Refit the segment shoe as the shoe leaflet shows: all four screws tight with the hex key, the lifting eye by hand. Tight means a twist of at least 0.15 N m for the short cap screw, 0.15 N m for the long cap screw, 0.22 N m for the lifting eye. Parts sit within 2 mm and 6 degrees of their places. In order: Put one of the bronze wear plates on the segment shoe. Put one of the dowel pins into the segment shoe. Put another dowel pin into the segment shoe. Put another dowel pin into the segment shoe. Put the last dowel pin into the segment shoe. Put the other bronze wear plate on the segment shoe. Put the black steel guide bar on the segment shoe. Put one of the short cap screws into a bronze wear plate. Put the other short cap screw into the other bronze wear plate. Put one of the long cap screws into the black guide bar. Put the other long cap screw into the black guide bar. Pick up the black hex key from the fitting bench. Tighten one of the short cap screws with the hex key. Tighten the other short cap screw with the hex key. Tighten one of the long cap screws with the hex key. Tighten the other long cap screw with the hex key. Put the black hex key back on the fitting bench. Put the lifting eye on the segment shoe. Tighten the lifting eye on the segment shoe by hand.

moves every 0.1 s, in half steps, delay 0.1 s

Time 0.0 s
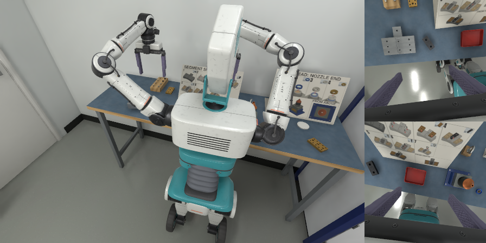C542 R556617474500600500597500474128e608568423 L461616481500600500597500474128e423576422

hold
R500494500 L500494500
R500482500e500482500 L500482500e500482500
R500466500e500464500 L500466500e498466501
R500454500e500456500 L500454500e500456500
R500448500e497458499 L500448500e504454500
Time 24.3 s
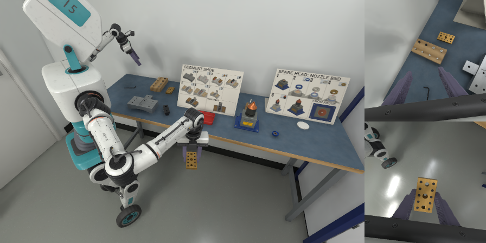C542 R513674377500600500600500497049e457616329 L422639575534590526530516406061e336619566

L563588497482504524500
L559588496482504524500
L554586496482504524500
L540576496481502523500
L522562495482502522500
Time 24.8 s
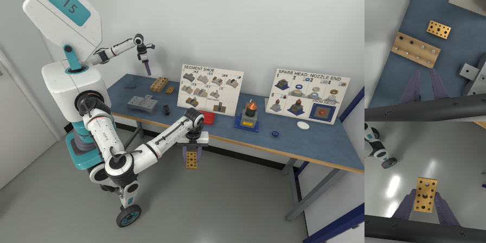C542 R513674377500600500600500497049e457616329 L439663574511599509524506403026e361622562

L509534496490502513500
L503512499
hold
hold
L502514501
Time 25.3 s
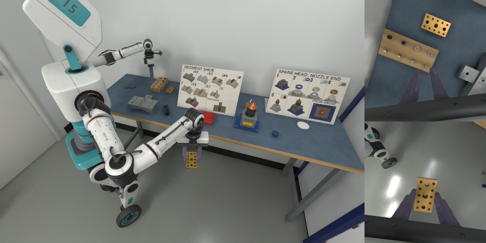C542 R513674377500600500600500497049e457616329 L442671574500600500522500403026e371623558

L502530501
L500546500
L500552500
L499550502
L499538502
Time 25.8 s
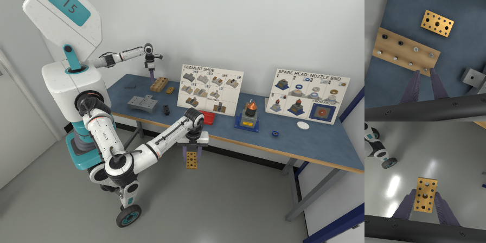C542 R513674377500600500600500497049e457616329 L442680574500600500522500403026e370627558

L500526500
L500516500
L500508500
hold
hold
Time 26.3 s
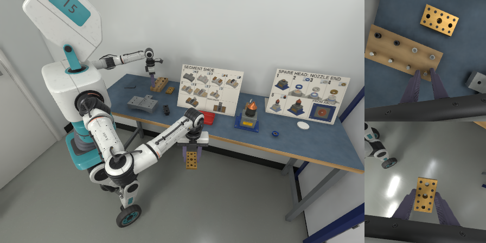C542 R513674377500600500600500497049e457616329 L442687574500600500522500403026e369630557

L500500500500502500474
hold
hold
hold
hold
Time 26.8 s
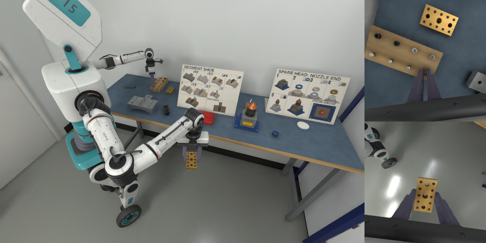C542 R513674377500600500600500497049e457616329 L442687574500600500522500402009e369630557

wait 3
L497478501
L498456496
L488446478e486478510
L475450454e474482515
L466460434e461480518
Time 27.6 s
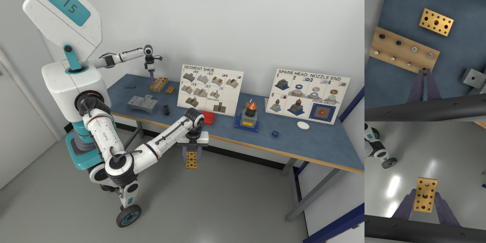C542 R513674377500600500600500497049e457616329 L441679572500600500522500402009e368627559

L457472421e458476519
L454480415497502501500e459472517
L454486410e464476513
L453486409e473480509
L453488412e479476508
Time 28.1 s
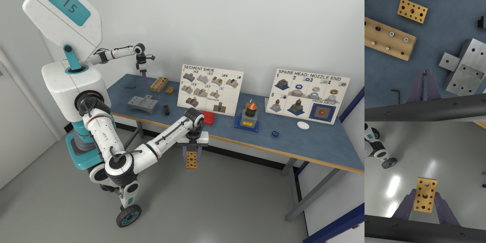C542 R513674377500600500600500497049e457616329 L430671551501600501521501402009e357621563

L455494413e485484505
L457498417
L464510433499502502500
L476520452
L488516474
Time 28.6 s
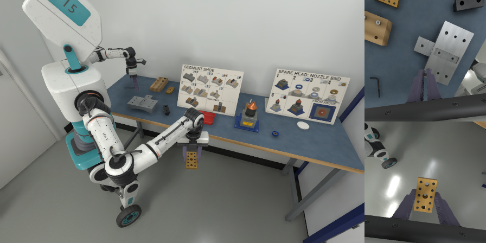C542 R513674377500600500600500497049e457616329 L419670529501600501520501402009e354619564

L495506492497500501500
hold
hold
L500516500
L499532502
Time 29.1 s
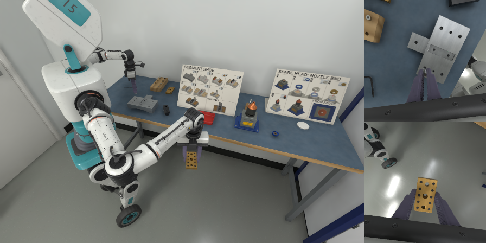C542 R513674377500600500600500497049e457616329 L417672526500600500520500402009e354620564

L498538503
L498534503
L499526502
L500516500
L500508500
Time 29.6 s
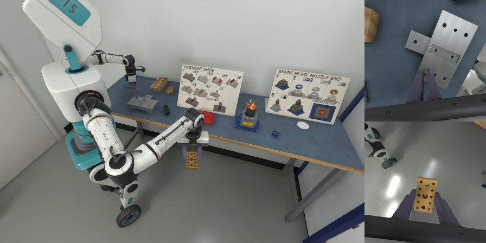C542 R513674377500600500600500497049e457616329 L417681526500600500520500402009e352624564

hold
hold
hold
L500506500
L500510500
L500510500
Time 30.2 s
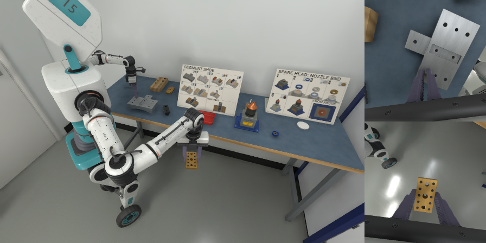C542 R513674377500600500600500497049e457616329 L417683526500600500520500402009e352625564

L502508501
hold
hold
hold
L500500500500500500515
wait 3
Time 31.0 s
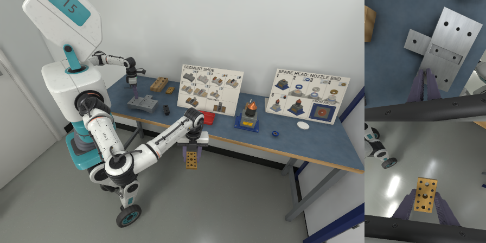C542 R513674377500600500600500497049e457616329 L417684526500600500520500402009e352625564

hold
hold
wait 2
L499484502
L501466506500500500503
L513456525
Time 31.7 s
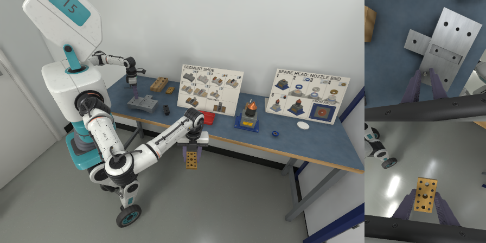C542 R513674377500600500600500497049e457616329 L417683526500600500520500402024e352625564

L523456550
L534468570
L538482583
L542492587e512484500
L544496588501498498500
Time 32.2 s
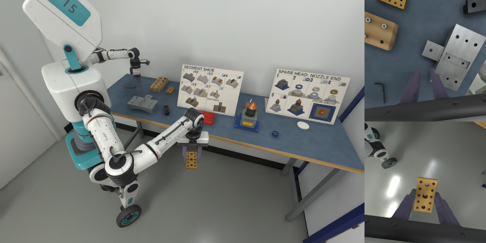C542 R513674377500600500600500497049e457616329 L424674541500600499520499402027e354620564

L543498590
L543498590
L545500591
L543502590503498499500
L541506589
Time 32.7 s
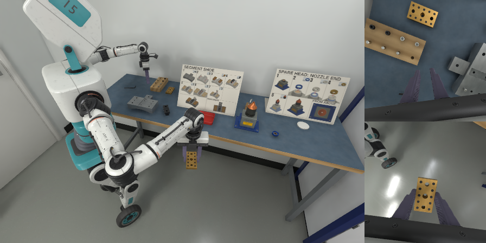C542 R513674377500600500600500497049e457616329 L436673565500600499521499402027e362618562

L540510584
L534520566
L524526545
L510520525
hold
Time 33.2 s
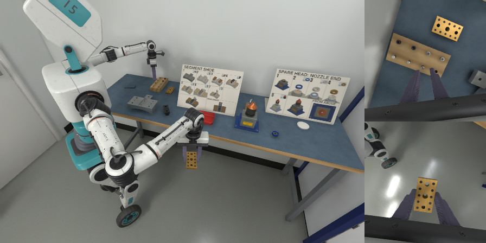C542 R513674377500600500600500497049e457616329 L445677584500600499521499402027e376616557

hold
hold
L500514500
L500528500
L500534500
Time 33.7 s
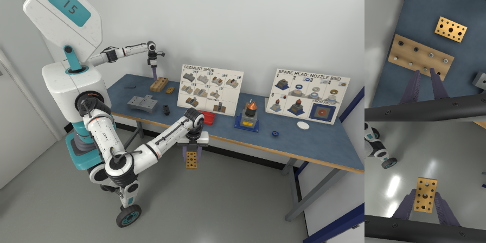C542 R513674377500600500600500497049e457616329 L446679585500600500522500402027e376617557

L500532500e498510499
L500526500e498506499
L500516500e498506499
L500508500e496502500
hold
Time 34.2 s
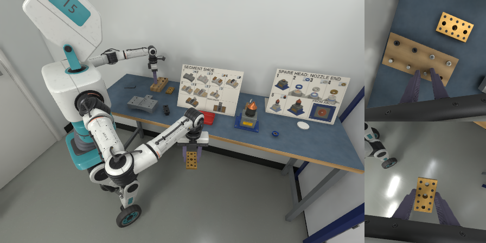C542 R513674377500600500600500497049e457616329 L446686585500600500522500402027e376620556

hold
hold
L500500500500498500473
hold
L500500500500500500500
hold
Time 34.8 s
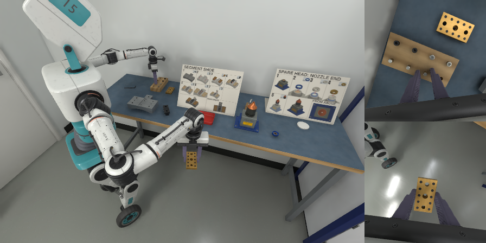C542 R513674377500600500600500497049e457616329 L446687585500600500522500403027e376620556

hold
hold
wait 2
L500478500
L499458494
L495448471
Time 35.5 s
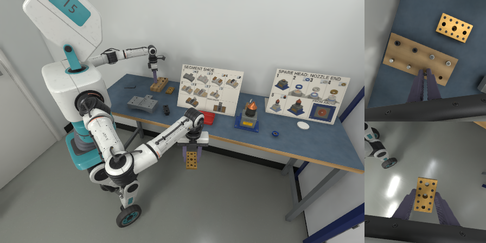C542 R513674377500600500600500497049e457616329 L446685585500600500522500402009e376619556

L490454440
L487466414
L484480401
L481492394497502501500
L477498394e481504507
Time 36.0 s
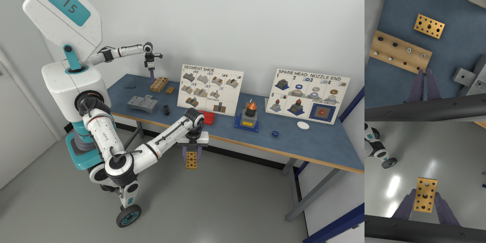C542 R513674377500600500600500497049e457616329 L443674565501600501522501402009e369618560

L471500395
L464498398
L453498401
L446498405499502502500
L438498410
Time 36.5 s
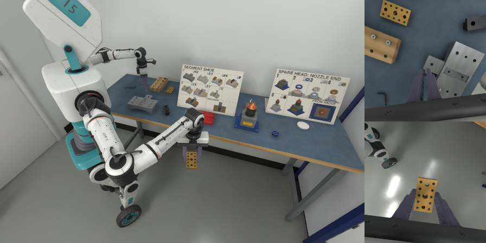C542 R513674377500600500600500497049e457616329 L433673537501600501521501402009e363620562

L432500416
L429504418e483506504
L431510422e489504503
L445520437
L463526458496502502500
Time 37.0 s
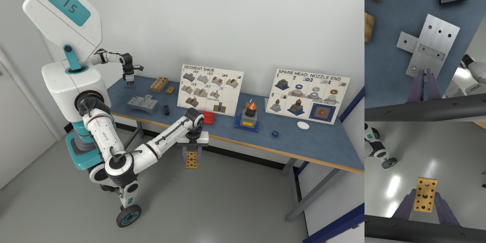C542 R513674377500600500600500497049e457616329 L415675515501600502520501402009e359621563

L480518478
L493508493
hold
hold
L500510500
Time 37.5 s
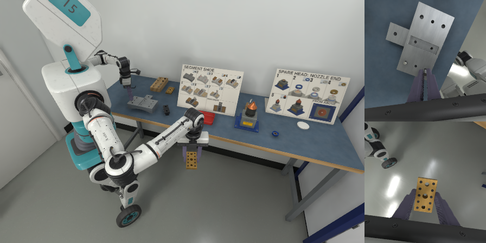C542 R513674377500600500600500497049e457616329 L412678511500600500519500402009e358624563

L500520500
L499520502
L497514501
L498508499
hold
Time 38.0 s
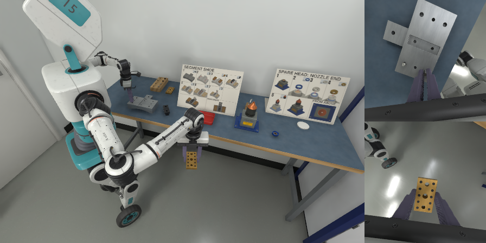C542 R513674377500600500600500497049e457616329 L412682511500600500519500402009e358626562

L500500500
hold
L500500500
L500506500
L500510500
L500510500
L500508500
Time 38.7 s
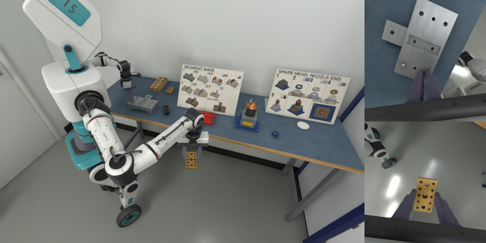C542 R513674377500600500600500497049e457616329 L412683511500600500519500402009e357626562

hold
hold
hold
L500500500500500500515
hold
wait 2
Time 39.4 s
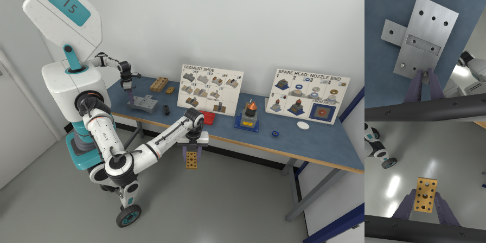C542 R513674377500600500600500497049e457616329 L412684511500600500519500402024e357627562

hold
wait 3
L499484502500500500503
L501466506
L511456528502496497500
L525456555503492495500
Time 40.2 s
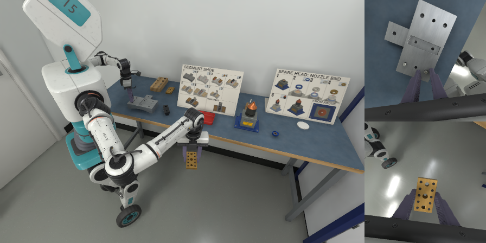C542 R513674377500600500600500497049e457616329 L412679512500600500520500402024e358625563

L532468577502492497500
L540482591501492494500
L541492596501492494500
L541496596504492493500
L541498596504492493500
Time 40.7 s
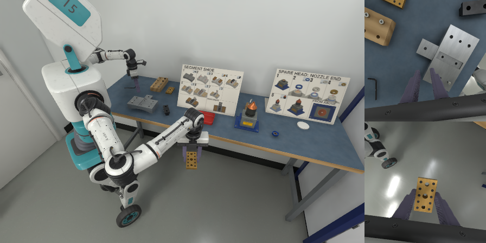C542 R513674377500600500600500497049e457616329 L422673535505600502527500404027e352621564

L543500597504490493500e496488502
L541500596504490493500
L541498596504492493500
L543498597504492493500
L543498597504492493500
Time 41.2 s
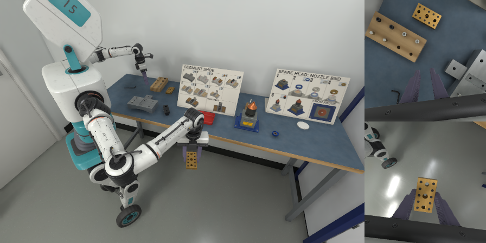C542 R513674377500600500600500497049e457616329 L432673559509599504534501406027e352619565

L542498595504492493500
L542500595504492493500
L542504595503492492500
L540510591504492490500
L533520572505492492500
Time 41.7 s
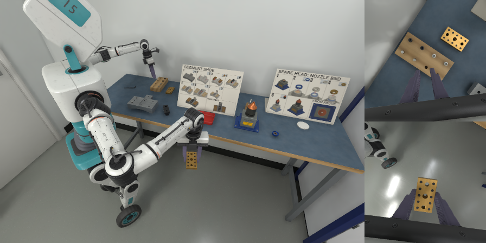C542 R513674377500600500600500497049e457616329 L445673588515599507542500409027e362618562

L523526550504492493500
L513518525
L506506506504498498500
L503500499
hold
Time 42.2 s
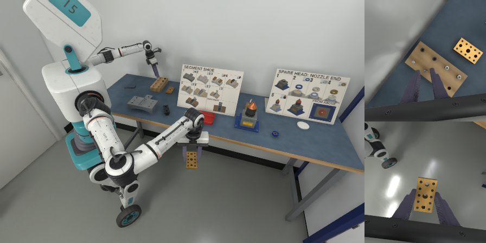C542 R513674377500600500600500497049e457616329 L449677597518598510546500411027e368619560

L500504500
L500514500
L500526500
L500534500e500506500
L500536500
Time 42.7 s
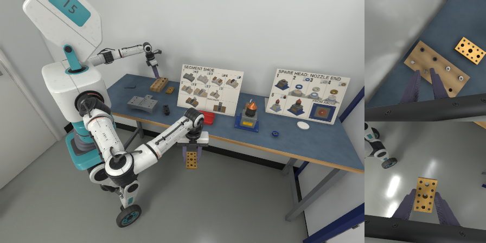C542 R513674377500600500600500497049e457616329 L449681597518598510546500411027e368621560

L499526502
L500516500
L500506500
hold
hold
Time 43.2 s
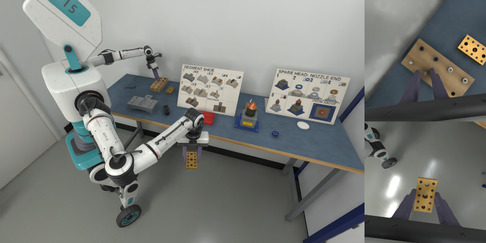C542 R513674377500600500600500497049e457616329 L449686597519598510546500411027e368622560

hold
L500500500500500500473
hold
hold
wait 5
L500480500
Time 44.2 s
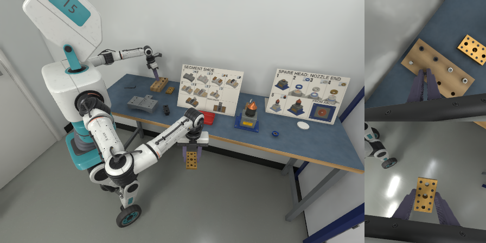C542 R513674377500600500600500497049e457616329 L449686597518598510546500411008e368622560

L499458494
L495448471
L492454441
L493468416
L497482402497502501500
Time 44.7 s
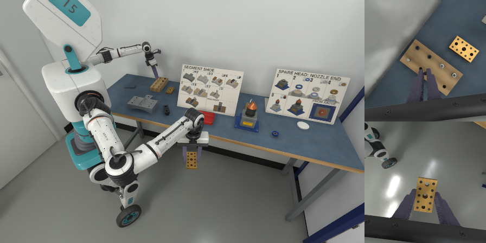C542 R513674377500600500600500497049e457616329 L448677590519598511546501411008e364619562

L499492396
L499496396
L500498394e508498498
L503498393
L502496395
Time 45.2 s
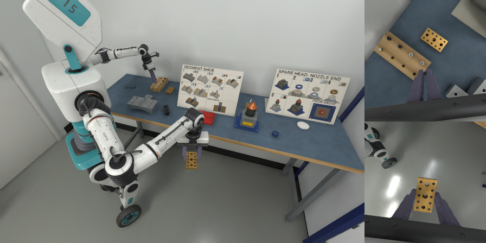C542 R513674377500600500600500497049e457616329 L448674562519598510546501411008e362620562

L500498394497502501500
L500498394
L501500397
L502504398
L501508404499502502500
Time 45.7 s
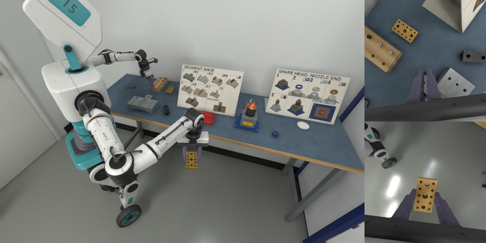C542 R513674377500600500600500497049e457616329 L449673533519598510545500411008e369622559

L501518423
L499524445e523508486
L498518473
hold
L500500500
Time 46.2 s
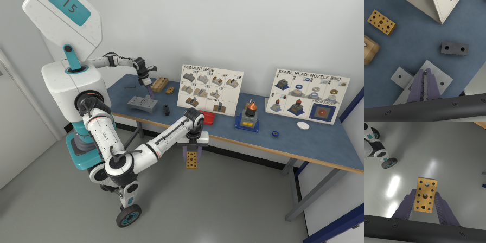C542 R513674377500600500600500497049e457616329 L449677515518598509545500410008e378624555

hold
L500502500
L500510500
L500520500
L500520500
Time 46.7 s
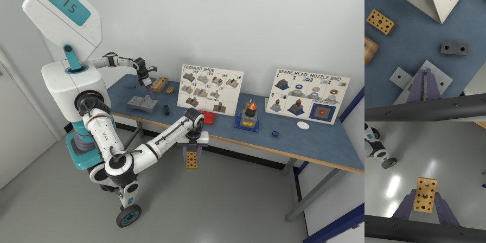C542 R513674377500600500600500497049e457616329 L449678515518598509544500410008e378625555

L498516499
L499508502501500498500
hold
L500500500
hold
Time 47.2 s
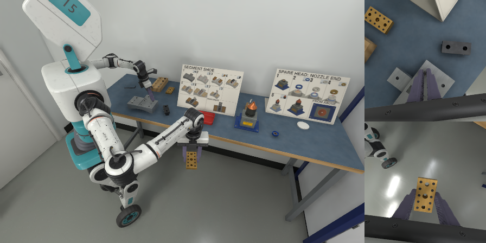C542 R513674377500600500600500497049e457616329 L449682515519598509544500410008e377626554

hold
L500504500
L500510500
L500512500
L500508500
L500504500
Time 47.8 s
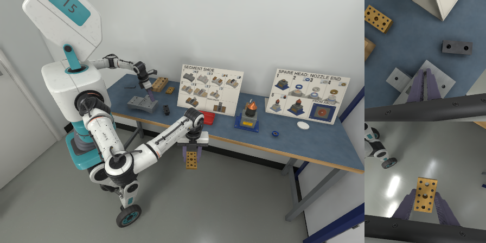C542 R513674377500600500600500497049e457616329 L449683515519598509544500410008e377627554

hold
hold
L500500500500500500516
hold
hold
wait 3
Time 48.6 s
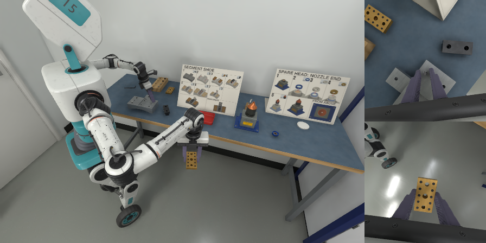C542 R513674377500600500600500497049e457616329 L449684515519598510544500410024e377627554

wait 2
L496484500
L493466503
L495456527501500498500
L496456559502500497500
L498468583500500496500
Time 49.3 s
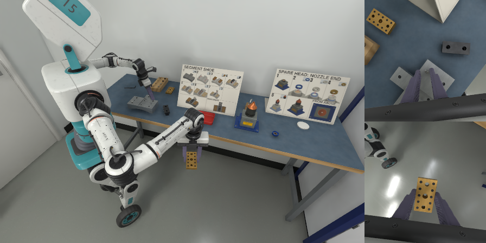C542 R513674377500600500600500497049e457616329 L448678517520598510544500410024e376625556

L502484600500498496500
L505494606503498495500
L506496605503500495500
L506498605503500495500e464492513
L506498605503498495500e469488512
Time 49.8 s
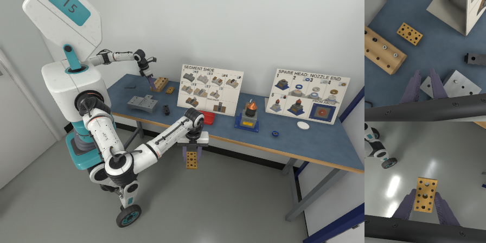C542 R513674377500600500600500497049e457616329 L449673544523597511545500411024e363622561

L506498605503498495500
L506498605503500495500
L506498605503500495500
L506498605503498495500
L506498605505498496500
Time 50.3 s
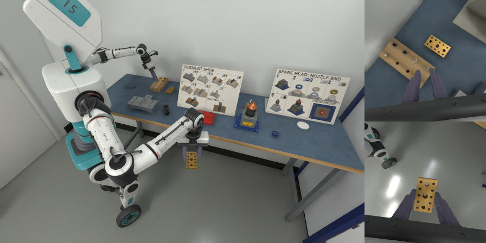C542 R513674377500600500600500497049e457616329 L450673573527595513545499411024e358620563

L506500605506498494500
L508504601504500493500
L508508597503500495500
L506518577503498495500
L505526553505498496500
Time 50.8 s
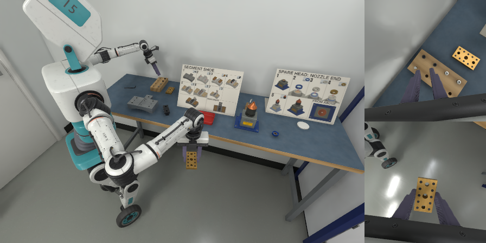C542 R513674377500600500600500497049e457616329 L452673601531594515546499411024e362620562

L502518527
hold
L500500500501500498500
hold
L500502500
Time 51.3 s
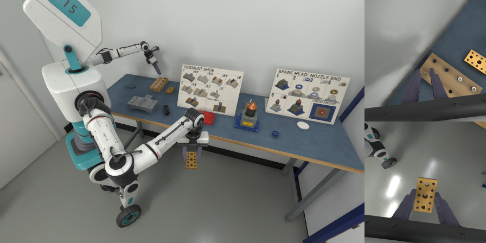C542 R513674377500600500600500497049e457616329 L453677608533593517546500411024e364621561

L500514500
L501528498
L500534500
L500532500e497508498
L500526500e498504499
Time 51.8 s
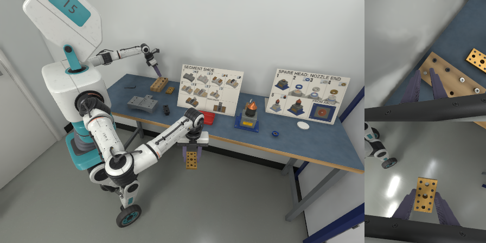C542 R513674377500600500600500497049e457616329 L453682608533593517546500411024e364624561

L499518502
hold
hold
hold
hold
L500500500500500500475
